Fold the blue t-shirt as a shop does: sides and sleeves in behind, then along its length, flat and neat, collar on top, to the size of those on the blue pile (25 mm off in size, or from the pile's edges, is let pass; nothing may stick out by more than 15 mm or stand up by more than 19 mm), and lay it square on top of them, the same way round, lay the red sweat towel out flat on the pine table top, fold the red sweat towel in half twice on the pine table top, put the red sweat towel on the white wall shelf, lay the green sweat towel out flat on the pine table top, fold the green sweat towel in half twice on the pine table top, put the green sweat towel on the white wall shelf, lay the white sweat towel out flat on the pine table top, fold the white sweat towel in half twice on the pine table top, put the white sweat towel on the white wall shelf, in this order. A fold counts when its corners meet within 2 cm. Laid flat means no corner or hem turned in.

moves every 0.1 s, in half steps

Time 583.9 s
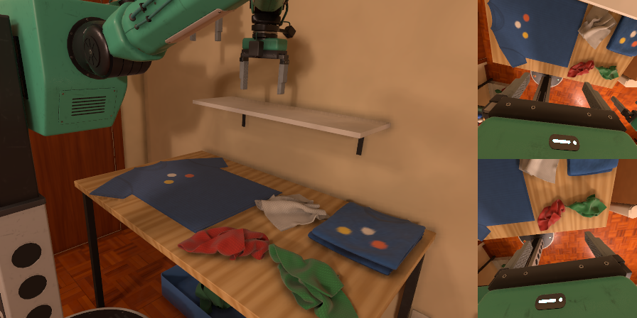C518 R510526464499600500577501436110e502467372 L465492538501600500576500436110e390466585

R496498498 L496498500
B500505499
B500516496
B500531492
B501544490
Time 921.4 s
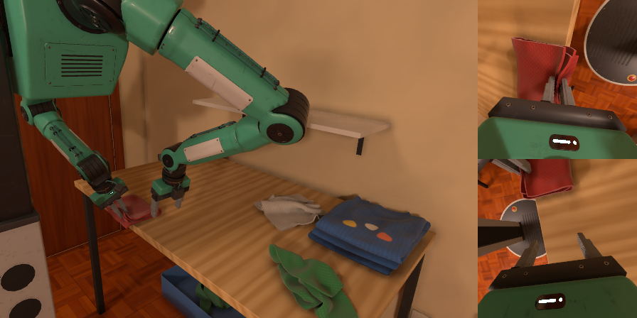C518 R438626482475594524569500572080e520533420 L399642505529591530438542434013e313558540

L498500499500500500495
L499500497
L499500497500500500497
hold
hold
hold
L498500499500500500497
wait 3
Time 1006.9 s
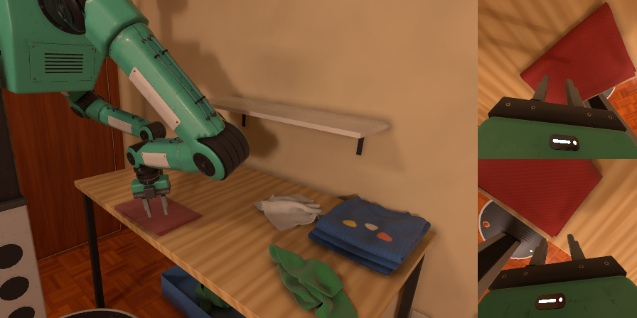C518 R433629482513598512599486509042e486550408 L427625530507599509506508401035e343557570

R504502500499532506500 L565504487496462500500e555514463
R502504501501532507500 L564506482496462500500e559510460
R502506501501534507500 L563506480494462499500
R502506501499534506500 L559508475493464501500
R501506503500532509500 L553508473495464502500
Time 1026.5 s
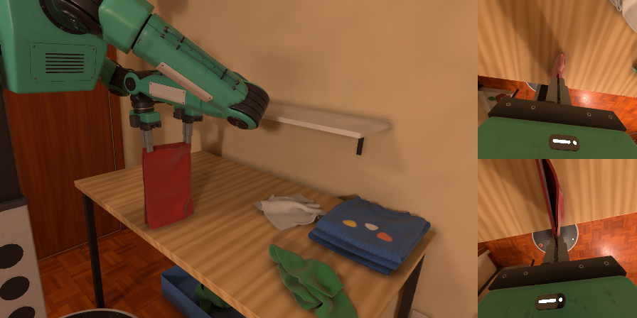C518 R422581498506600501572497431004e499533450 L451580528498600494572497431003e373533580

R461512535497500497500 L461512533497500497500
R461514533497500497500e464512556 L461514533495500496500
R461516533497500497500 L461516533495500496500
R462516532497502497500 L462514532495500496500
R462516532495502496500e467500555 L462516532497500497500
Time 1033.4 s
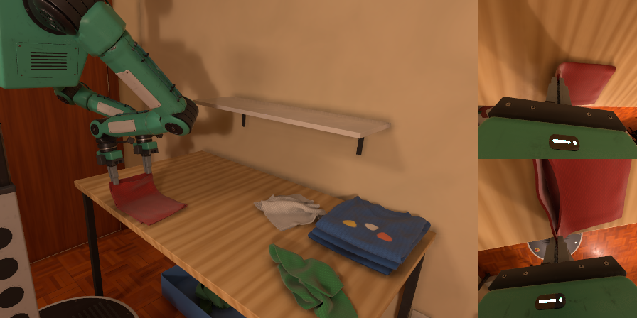C518 R379627532515598490576483438004e449549493 L405625564514597482576478439003e311547600

R473526508497496497500 L468526512493494491500
R475526507495494496500 L468528512494494493500
R477526507496494494500 L471526511494496493500
R476528509498496495500 L471528511493496491500
R474530509497496497500 L471528511493496491500e464494502
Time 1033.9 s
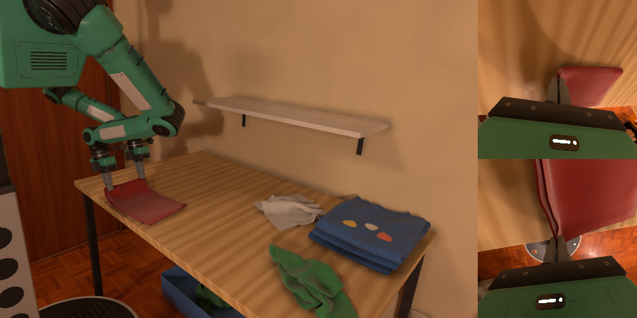C518 R372634535519597488578477442004e438552497 L396633568522595477576468444003e300547600

R477528507497496497500 L472528510493496491500
R477528507497496497500 L474528510492496488500
R479528508497496497500 L474528510492496488500
R482524505 L479524508495496491500
R488516503499498497500e476500511 L485516504496498494500
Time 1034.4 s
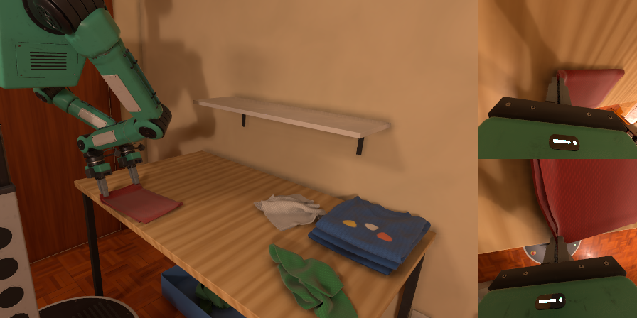C518 R366642538523596486579473445004e428555500 L389641571532591472575458449003e291547599

R496508500 L493508501
hold
R501500498
L501498498
R501500498500500500526 L501498498500500500525
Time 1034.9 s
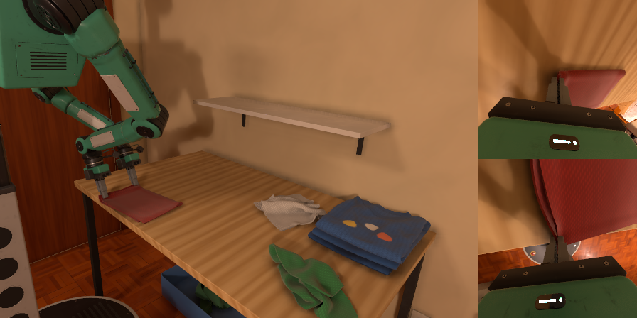C518 R365643538524596485579472445004e426555501 L389642571533590471574456449003e290547599

hold
hold
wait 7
L499498497
hold
hold
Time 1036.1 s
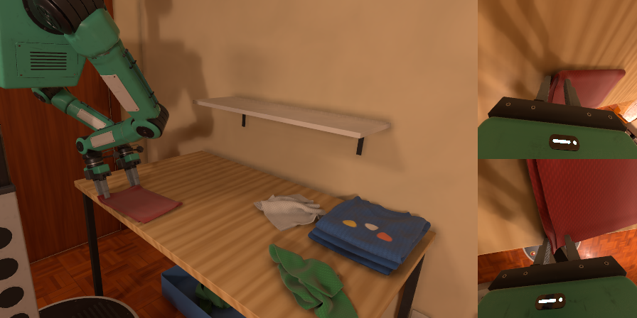C518 R365643538524596485579472445030e426555501 L388642572533590471574456449028e290547599

R498488499502500501514 L498490499502500501500
R497476503503500503500 L494478504504500502500
R496470505502500505500 L489466506506500501500
R497472503501500507500 L486460507509502500500
R498478504504500506500 L481460509512508498500
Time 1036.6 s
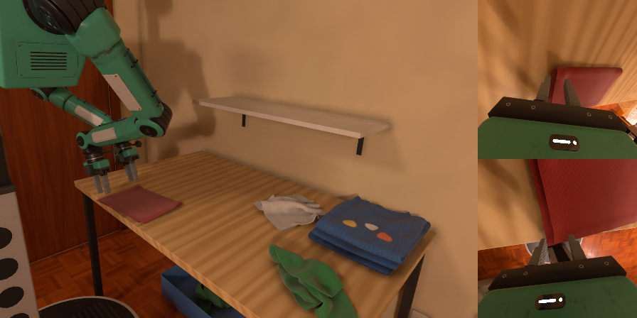C518 R364638539520597487580476445044e429554501 L386636573533591475574459447028e287544600

R503486503505500504500 L479460508514514497500
R505492504503500503500 L475462507515516496500
R505494504502500505500 L472464505516514494500
R507496505505500504500 L468464503516514494500
R508496506505500504500 L467464501516516494500
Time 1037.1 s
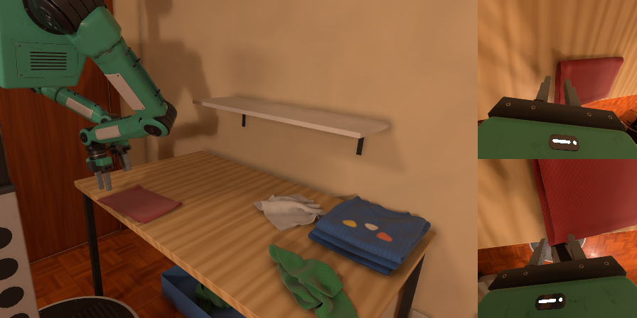C518 R365636541516598490581481444044e433553500 L379626576534593484565464433028e278537603

R512496507505500504500 L462466501515516496500
R512496507505500504500 L462470501515514496500
R510498507503500503500 L468476499512512497500
R509498504503500503500e510492502 L475484498508508497500
L487490499503504497500
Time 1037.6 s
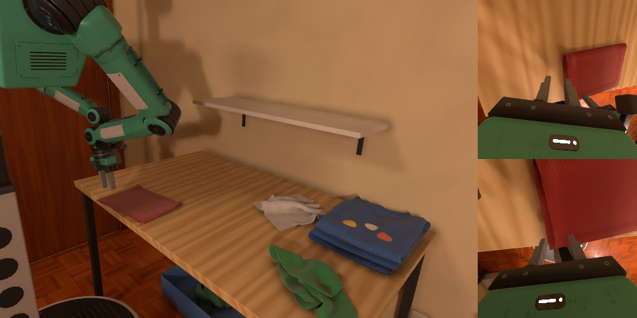C518 R368635543512599493581486444044e436552499 L370619576536593491555471421028e269529604

L496496498503502499500
hold
hold
R499508497498500499494
R496516498497500497500
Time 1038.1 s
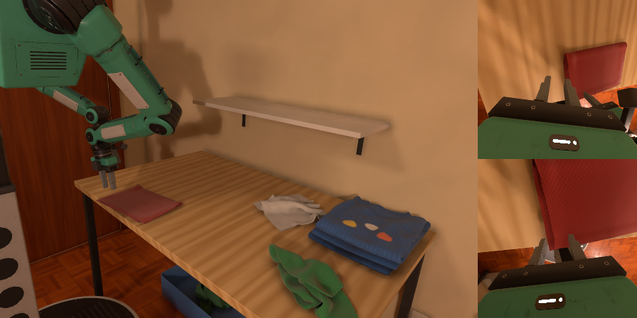C518 R368636543512599493581486444044e436552499 L370619576537593491554471421028e268529604

R494524499495500496500
R494526499495500496500
R495526496497500497500
R499522497498500499500
R501516498
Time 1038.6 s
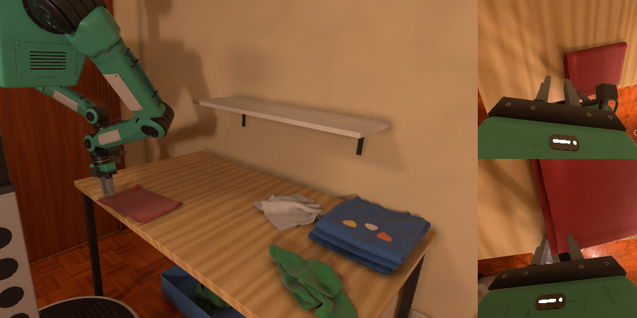C518 R367643544516598489581481444038e430554500 L369619576537593491554471421028e268529604

R501514498500500500500
R499514497
R499510497
R502508496
hold
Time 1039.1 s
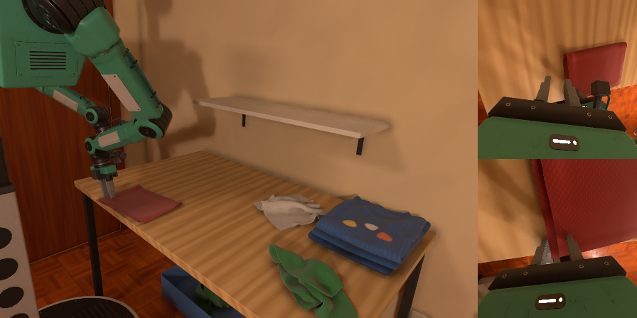C518 R367645544515598489581481444038e429555500 L370619576537593491554471421028e268529604

hold
R502508496500500500496
hold
hold
R502508495499500497496
hold
